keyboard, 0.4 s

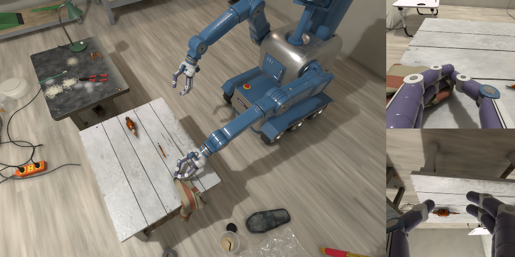R -65 798 791, -40 85 -35, 66 0 -75, 49, tips 0 -34 145, 12 32 146, -12 32 146. L -59 893 368, -75 48 -46, -52 0 85, 0, tips 0 5 144, 12 -3 145, -12 -7 146. Camera 1266, 1 83 56, 100 -1 0

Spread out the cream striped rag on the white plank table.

L> w1
